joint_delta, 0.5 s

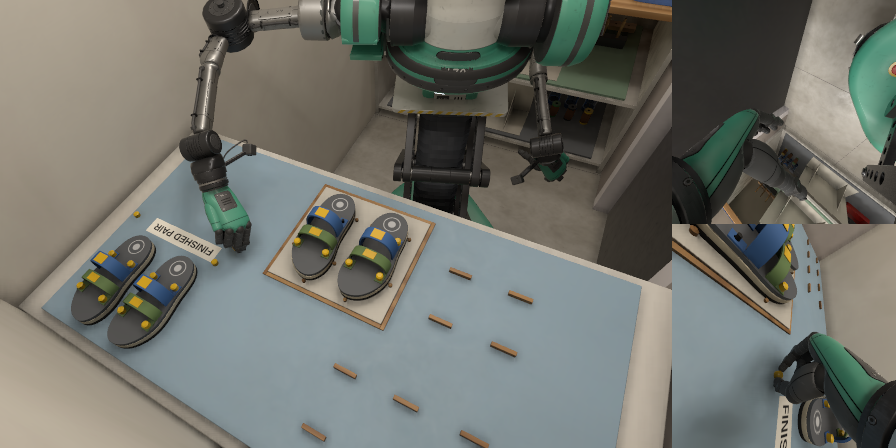R joints 60 90 -62 101 105 -39 -57, 511 -435 867, 27 -21 -94, 63 78 0, 3, tips 15 34 124, 16 59 124, 7 45 65, -10 42 58, -21 41 53. L joints -51 -2 4 134 -19 -101 43, 11 275 653, -77 -19 -61, -25 -78 57, 96, tips 15 12 123, 21 -106 124, 4 -106 125, -13 -107 122, -28 -104 102. Torso joints 212. Base. Camera 925 -57 1596, -55 -19 -81, -18 98 -10

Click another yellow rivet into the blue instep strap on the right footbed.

R504503506501502488502497t500502500i499499500m500499501r500500500l501499500 B500500500
